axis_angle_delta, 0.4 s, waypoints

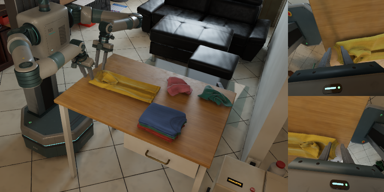R 412 -76 802, -1 33 -94, -100 -3 0, 40. L 403 57 799, 1 -33 -95, 100 3 0, 40. Base. Camera 1258 -1150 1728, -31 72 -62, 89 45 7

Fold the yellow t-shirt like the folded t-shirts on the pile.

right position: -0.3 -0.2 -2.1; rotation: -0.99 -0.03 0.10 4.8; gripper: 4.4
left position: 0.0 0.2 -2.0; rotation: 1.00 0.01 0.01 4.8; gripper: 4.4
